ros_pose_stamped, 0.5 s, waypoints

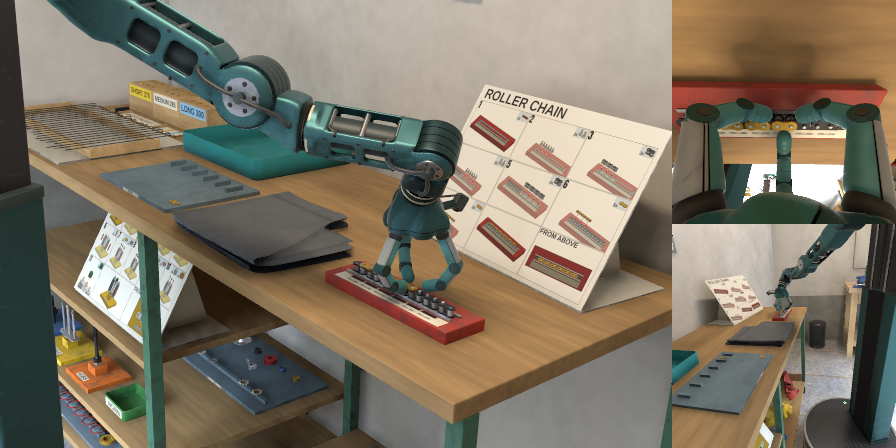R 276 -495 31, 0 0 -100, -78 -62 0, 29, tips 0 -24 136, 20 11 137, -19 11 136. Base. Camera -835 -966 551, 83 45 -33, 49 -87 3
pose: {position: {x: 0.2760, y: -0.4949, z: 0.0314}, orientation: {x: 0.901, y: -0.434, z: 0.000, w: 0.000}}
gripper: {position: 0.0292}
thumb: {thumb_x: 0.0000, thumb_y: -0.0236, thumb_z: 0.1365}
index: {index_x: 0.0199, index_y: 0.0115, index_z: 0.1367}
middle: {middle_x: -0.0192, middle_y: 0.0111, middle_z: 0.1358}
base: {forward: 0.0000, left: 0.0000, turn_left: 0.000}

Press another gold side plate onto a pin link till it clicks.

pose: {position: {x: 0.2752, y: -0.4945, z: 0.0490}, orientation: {x: 0.901, y: -0.434, z: 0.000, w: 0.000}}
gripper: {position: 0.0287}
thumb: {thumb_x: 0.0000, thumb_y: -0.0225, thumb_z: 0.1367}
index: {index_x: 0.0199, index_y: 0.0117, index_z: 0.1367}
middle: {middle_x: -0.0199, middle_y: 0.0116, middle_z: 0.1369}
base: {forward: 0.0000, left: 0.0001, turn_left: 0.000}
